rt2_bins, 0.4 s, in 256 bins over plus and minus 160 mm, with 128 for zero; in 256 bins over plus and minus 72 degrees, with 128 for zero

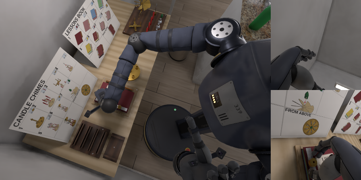R 554 -222 55, 0 0 -100, 33 -94 0, 34, tips 13 23 124, 24 70 125, 6 72 125, -10 42 58, -22 41 53. L 318 81 620, 16 -70 70, -3 -71 -70, 96, tips 15 12 123, 21 -106 124, 4 -106 125, -13 -107 122, -28 -104 102. Camera 462 64 898, -12 -35 -93, -98 20 6

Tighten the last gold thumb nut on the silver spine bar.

0 115 136 141 128 128 152 159 129 128 128 128 128 128 129 127 128 128 127 131 128 128 130 128 128 128 128 128 128 0 128 128 128 128 128 128 128 128 128 128 128 128 128 128 128
